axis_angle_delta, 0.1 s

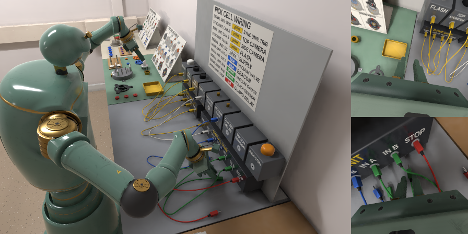R 597 -304 30, 56 -17 -81, -30 -95 0, 16. L 455 382 256, 50 0 -87, 0 -100 0, 22. Camera 281 -844 742, 23 78 -58, 96 -29 0

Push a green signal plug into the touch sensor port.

right position: 0.0 -0.2 0.0; rotation: -0.71 0.02 -0.71 0.1; gripper: 2.9
left position: 0.0 0.0 0.0
